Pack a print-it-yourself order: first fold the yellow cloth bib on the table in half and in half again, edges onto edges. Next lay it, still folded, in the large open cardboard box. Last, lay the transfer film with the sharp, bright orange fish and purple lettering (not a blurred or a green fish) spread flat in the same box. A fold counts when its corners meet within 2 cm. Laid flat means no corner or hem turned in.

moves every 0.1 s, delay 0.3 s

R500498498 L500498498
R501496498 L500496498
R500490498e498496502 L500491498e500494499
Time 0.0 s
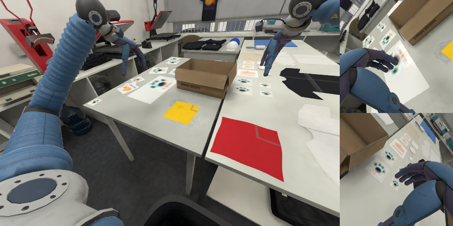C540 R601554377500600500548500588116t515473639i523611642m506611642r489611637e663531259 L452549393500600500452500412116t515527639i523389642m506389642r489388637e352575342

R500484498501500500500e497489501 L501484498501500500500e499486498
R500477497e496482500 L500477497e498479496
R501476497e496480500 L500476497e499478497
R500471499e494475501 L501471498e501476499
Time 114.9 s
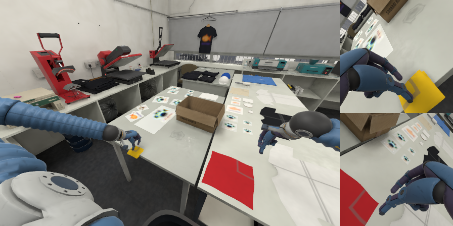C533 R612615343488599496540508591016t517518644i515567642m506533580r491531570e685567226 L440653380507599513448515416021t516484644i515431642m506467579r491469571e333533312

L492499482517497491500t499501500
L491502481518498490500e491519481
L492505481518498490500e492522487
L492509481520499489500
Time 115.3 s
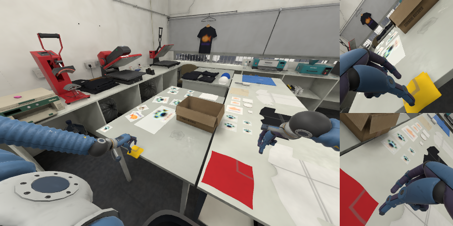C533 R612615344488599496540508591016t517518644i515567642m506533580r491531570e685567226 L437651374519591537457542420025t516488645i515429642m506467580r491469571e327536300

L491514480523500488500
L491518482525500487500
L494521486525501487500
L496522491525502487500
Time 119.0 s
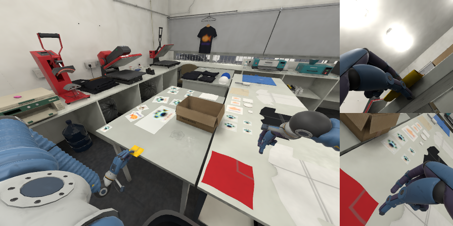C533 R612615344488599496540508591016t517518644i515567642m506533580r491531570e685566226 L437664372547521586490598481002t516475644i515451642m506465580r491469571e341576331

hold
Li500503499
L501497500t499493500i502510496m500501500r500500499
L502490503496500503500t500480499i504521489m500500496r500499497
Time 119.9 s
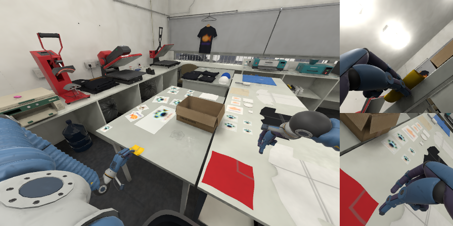C533 R612615343488599496540508591016t517518644i515567642m506533580r491531570e686566225 L438660375545532583484595472000t516473644i516456643m506464578r491468567e335566322

L524459518481501511500r500499497
L528459519484501509500t501466495r500499497
L521471512489501506500m501500496r500499497
L509486504r500499497
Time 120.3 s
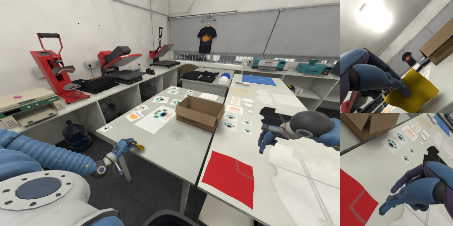C533 R612615344488599496540508591016t517518644i515567642m506533580r491531570e685566226 L444645382538561569470579446000t516472645i515456643m506464577r491467562e328551306

Lr500498498
hold
L500498498
hold
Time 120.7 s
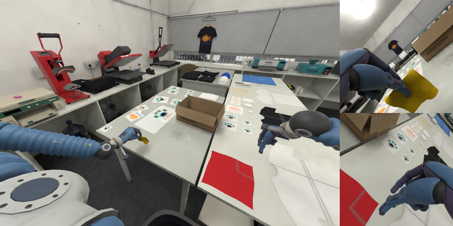C533 R612615344488599496540509591016t517518644i515567642m506533580r491531570e685566226 L451637386533573560464569437000t516472645i515456643m506464576r491466558e327549304

hold
hold
hold
hold
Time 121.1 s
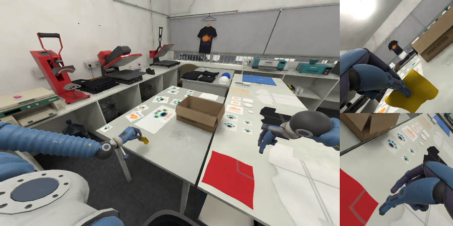C533 R612615344488599496540508591016t517518645i515567642m506533580r491531570e685566226 L451637386533572561464569437000t516473645i515456643m506464576r491464558e327549304

hold
L502497500499500500500
L510489505496500502500
L519479510493500504500e504498511
L526471514491501506500e507493518
L530467516489501507500e511492525
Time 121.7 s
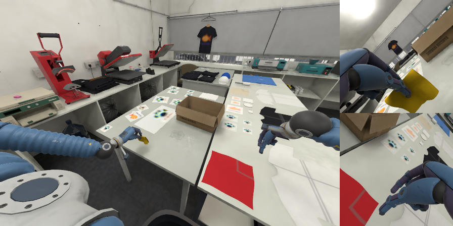C533 R612615344488599496540508591016t517518645i515567642m506533580r491531570e686566226 L452636387533574559464567435000t516473645i515456643m506464576r491464558e327549305

L532466517489501507500e512498528
L532467518489500506500e515506532
L533467518488500506500
L536467520488500507500
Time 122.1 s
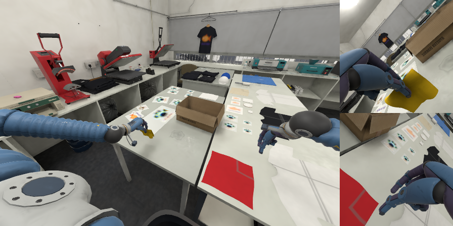C533 R612615344488599496540508591016t517518644i515567642m506533580r491531570e685566226 L464624394526585546457553427000t516473645i515456643m506464576r491464558e331547314

L539467521489501507500
L541470522489501506500
L543473522490501506500
L545477522491501506500
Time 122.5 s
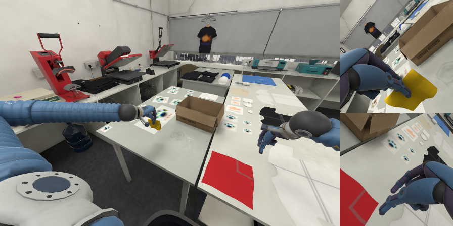C533 R612615344488599496540508591016t517518644i515567642m506533580r491531570e685566226 L478612402517594531453535419000t516473645i515456643m506464576r491464558e340561331

L547479523492501505500
L549482523493501505500
L549485523494500504500
L549489523495500504500
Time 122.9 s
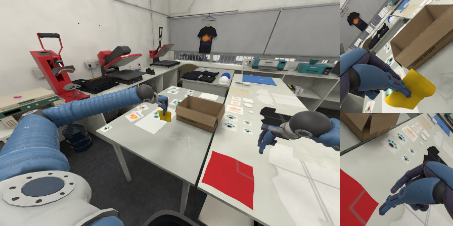C533 R612615343488599496540509591016t517518644i515567642m506533580r491531570e685566225 L496603411510598516449519416000t516473645i515456643m506464576r491464558e362584354

L549491524497501503500
L550494524497501502500
L549495524497500502500
L549496523498500502500
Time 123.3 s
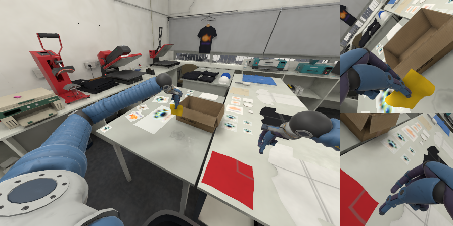C533 R611615343488599496540508591016t517518644i515567642m506533580r491531570e685566225 L517599422505600507447509415000t516473645i515456643m506464576r491464558e389593371

L549495523498500502500
L549495524498501502500
L549496524498501502500
L548499524498500501500
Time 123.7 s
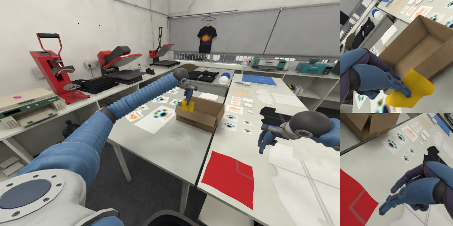C533 R611615343488599496540508591016t517518644i515567642m506533580r491531570e685566225 L537597432501600502447502416000t516473645i515456643m506464576r491464558e415594381

L547503524498500501500
L545512524498500501500
L541522522499500501500e545500501
L532535517499500501500e534506498
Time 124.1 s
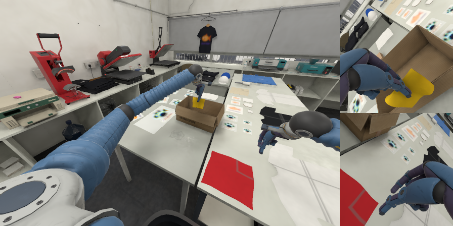C533 R611615343488599496540508591016t517518644i515567642m506533580r491531570e684566225 L558597442498600497446496416000t516473645i515456643m506464576r491464558e439592386

L522544513
L512551508500500500500
L505553504
L500554502
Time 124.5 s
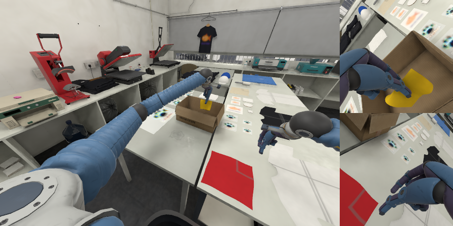C533 R611615343488599496540508591016t517518644i515567642m506533580r491531570e684566225 L573611450496600494445493417000t516473645i515456643m506464576r491464558e454594386

L498552500e498524492
L498542499e498518494
L498528499
L498513500
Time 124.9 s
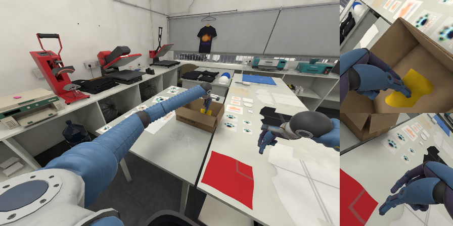C533 R611615343488599496540508591016t517518644i515567642m506533580r491531570e684566225 L575634451496600494445492417000t516473645i515456643m506464576r491464558e454604382

hold
hold
hold
hold
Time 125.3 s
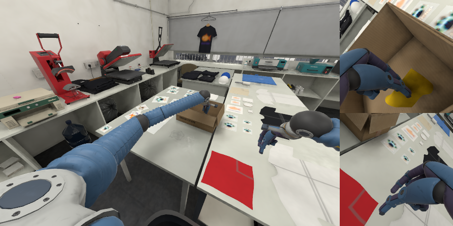C533 R611615343488599496540508591016t517518645i515567642m506533580r491531570e684566225 L575642451496600494445493417000t516473645i515456643m506464576r491464558e453608381

hold
L498498500
hold
L498498500
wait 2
L499503501496500502500
L500508503493500505500
L504511507491500506500
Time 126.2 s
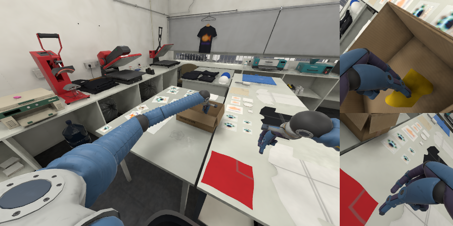C533 R611615343488599496540508591016t517518644i515567642m506533580r491531570e684566225 L574642451496600494445493417000t516473645i515456643m506464576r491464558e453608381

L507511510491500506500
L508510513492500506500
L509510514492500506500
L509512515493500505500
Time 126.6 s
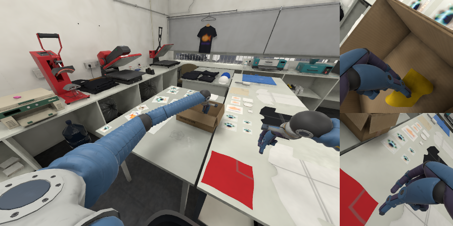C533 R611615343488599496540508591016t517518644i515567642m506533580r491531570e684566225 L575646453489598483446480418000t516473645i515456643m506464576r491464558e463605381

L509513515493500505500
L508514515494500505500
L508513513494500504500
L506512511495500504500
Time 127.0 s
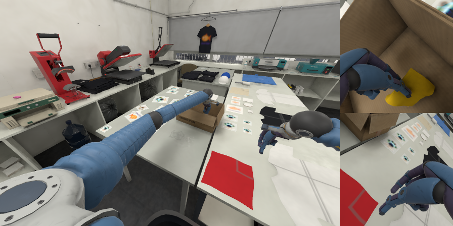C533 R611615343488599496540508591016t517518644i515567642m506533580r491531570e684566225 L579652459482594472448466421000t516473645i515456643m506464576r491464558e481599380

L503509506497500503500
L500503501
hold
L497498498500500500500
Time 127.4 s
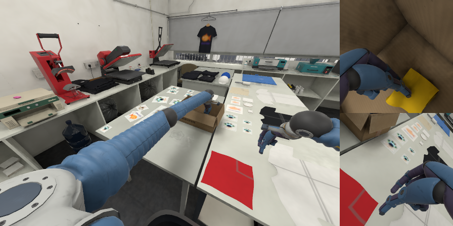C533 R611615343488599496540508591016t517518644i515567642m506533580r491531570e684566225 L582658464476589462451455425000t516473645i515456643m506464576r491464558e502590374

R498498500
hold
L498498497
L498498497501500500500t501468496i506530482m500500497
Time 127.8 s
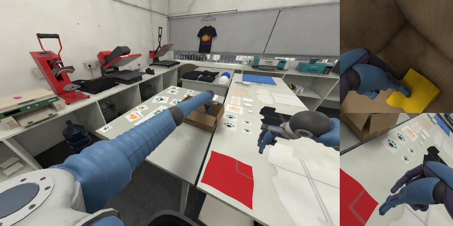C533 R611615343488599496540508591016t517518645i515567642m506533580r491531570e684566225 L582659465475589462451454426000t516473645i515456643m506464576r491464558e505588373

L498497498503500499500t500481498i503515490m500501498r500502503
L498496499504500497500t499500500i500491497m500501501r500502506
L497496500505500496500t499511500i499479500m500502504r500505509
L499496500505500496500t498513500i500477500r500503509
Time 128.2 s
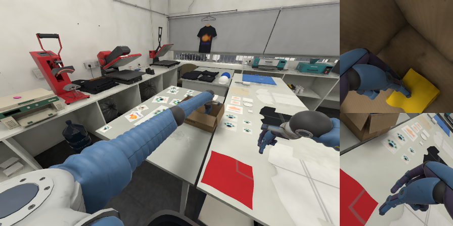C533 R610615343488599496540508591016t517518644i515567642m506533580r491531570e684566226 L583659465475589463451455425000t516473645i515456643m506464576r491464558e502590374

L499497500506500495500i500484501m500501502
L500495500507500495500i500495500r500499503
L499497500507500495500t499501500
L500496501506500495500i500501501e488505502
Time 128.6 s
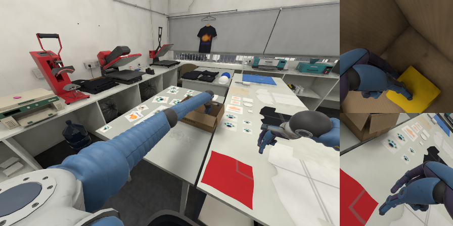C533 R611615343488599496540508591016t517518644i515567642m506533580r491531570e684566225 L583658465480593470449463422017t516482645i515434642m506466580r491469569e492596377

L500495502506500496500i500501500
L500492502506500496500
L500488500505500496500
L498482500505500495500
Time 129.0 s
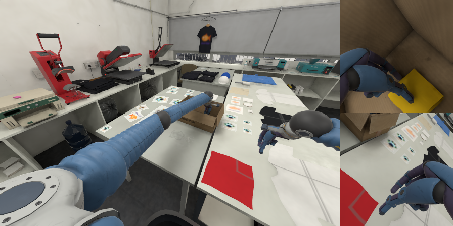C533 R611615343488599496540508591016t517518644i515567642m506533580r491531570e684566225 L584658467486597479447475419019t516483645i515432642m506466580r491468570e483600379

L497476496506500495500
L494473493506500496500
L492470489506500496500
L491473489505500496500
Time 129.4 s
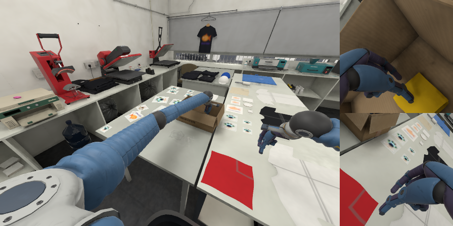C533 R611615343488599496540508591016t517518644i515567642m506533580r491531570e684566225 L585652468492599488446485417019t516483645i515433642m506466580r491468570e475601380

L494484493
hold
hold
hold
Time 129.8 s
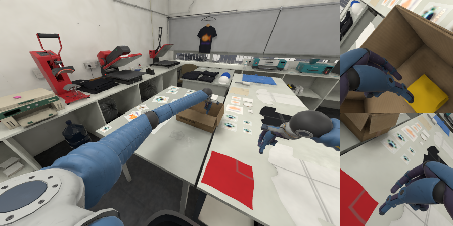C533 R611615343488599496540508591016t517518644i515567642m506533580r491531570e684566225 L582642464497600496445495416019t516483645i515433642m506466580r491468570e466602382

L495484499
R498498499 L491469498499500501500e498485505
L487455498
L483448498498500501500
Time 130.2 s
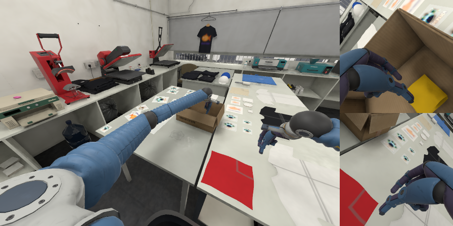C533 R611615343488599496540508591016t517518644i515567642m506533580r491531570e684566225 L582641464497600496445495416019t516483645i515433642m506466580r491468570e465602382

L477446499
L472449500498501501500
L465454501e480481506
L459459503e473483505
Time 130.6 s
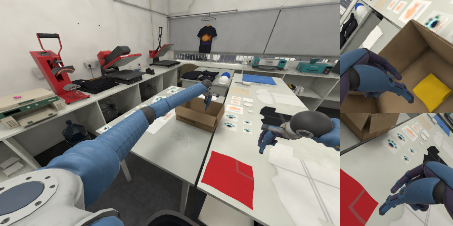C533 R611615343488599496540508591016t517518644i515567642m506533580r491531570e684566225 L577622463496600494445493416019t516483645i515433642m506466580r491468570e460593385

L452467505499501501500
L448474506
L446481507499501500500
L445488507499501500500
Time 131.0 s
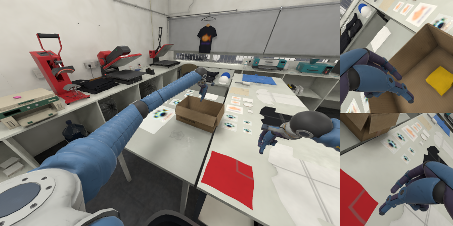C533 R611615343488599496540508591016t517518644i515567642m506533580r491531570e684566225 L561604464495600493445492417019t516483645i515433642m506466580r491468570e448586387

L443494507499501500500e460500496
L443498507500502500500e458500494
L443500508
L444501508500502500500
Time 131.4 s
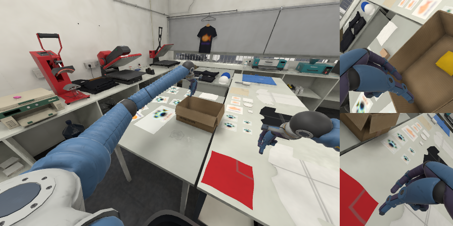C533 R611615343488599496540508591016t517518644i515567642m506533580r491531570e684566225 L539598467494600493443491418019t516483645i515433642m506466580r491468570e430586386

L444505507
L444506507500502500500
L444508506500502500500
L445510506500502499500e464500487
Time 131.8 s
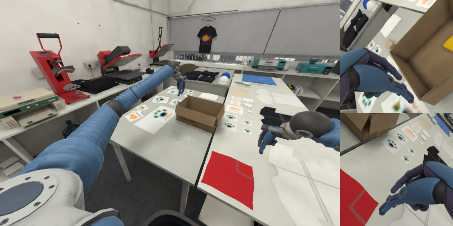C533 R611615343488599496540508591016t517518644i515567642m506533580r491531570e685566225 L515599471494600493441491420019t516483645i515433642m506466580r491468570e412587382

L446512506500502499500
L446513506500503500500
L447517505500503500500
L448518504501503500500
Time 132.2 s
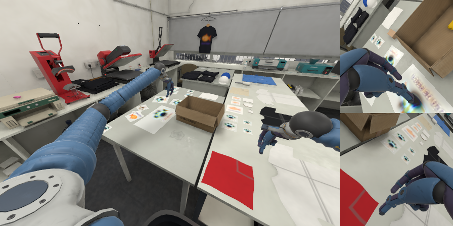C533 R611615343488599496540508591016t517518645i515567642m506533580r491531570e685566225 L491603474495600494439492421019t516483645i515433642m506466580r491468570e395587375

L449520504501503500500
L449521504500503500500
L450522504500503499500
L450523504500503499500
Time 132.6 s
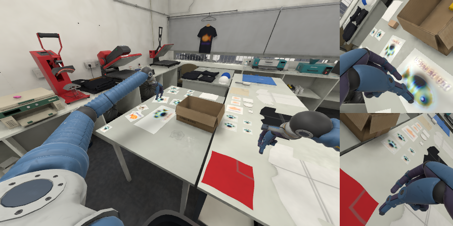C533 R611615343488599496540508591016t517518644i515567642m506533580r491531570e685566225 L468612476495600495435492424019t516483645i515433642m506466580r491468570e381588368

L450523504501503500500e480499486
L450523504501503500500e482498487
L450523504501503500500
L449523504500503500500
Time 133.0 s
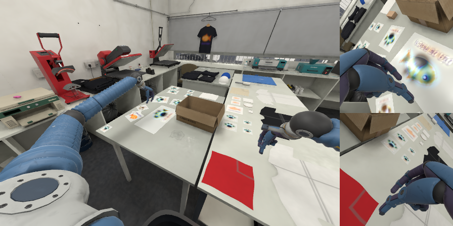C533 R612615343488599496540508591016t517518645i515567642m506533580r491531570e685566225 L447622479496600495432493427019t516483645i515433642m506466580r491468570e371588360

L450524503500503500500
L452526503501503500500
L459533503501503500500
L469539502500502500500
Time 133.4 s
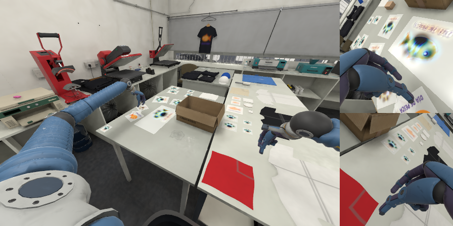C533 R612615343488599496540508591016t517518644i515567642m506533580r491531570e685566225 L425633481496600496428494431019t516483645i515433642m506466580r491468570e364588355

L483535500500501500500
L494526499
L500512499
hold
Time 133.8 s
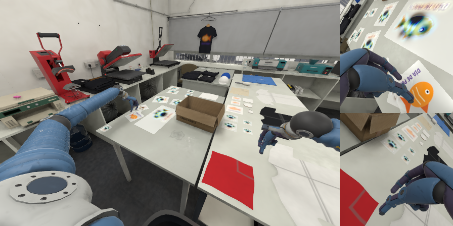C533 R612615343488599496540508591016t517518644i515567642m506533580r491531570e686566225 L410648483496600496426495433019t516483645i515433642m506466580r491468570e363592352

L500497498
hold
hold
hold
